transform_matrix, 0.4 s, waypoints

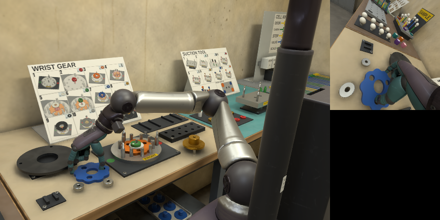R 454 253 864, 0 1 -100, 45 89 1, 48, tips 14 3 125, 15 88 125, 7 43 67, -10 40 60, -21 40 54. Base. Camera -242 604 1338, 68 -65 -34, -68 -73 5
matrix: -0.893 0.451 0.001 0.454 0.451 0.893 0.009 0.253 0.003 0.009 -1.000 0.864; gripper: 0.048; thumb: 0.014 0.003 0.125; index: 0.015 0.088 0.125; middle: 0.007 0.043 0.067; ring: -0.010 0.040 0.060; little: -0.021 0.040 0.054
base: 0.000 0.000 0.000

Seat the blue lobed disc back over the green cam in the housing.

matrix: -0.901 0.435 0.000 0.454 0.435 0.901 0.009 0.253 0.004 0.008 -1.000 0.889; gripper: 0.033; thumb: 0.016 0.032 0.122; index: 0.017 0.060 0.122; middle: 0.007 0.043 0.064; ring: -0.010 0.041 0.057; little: -0.021 0.041 0.052
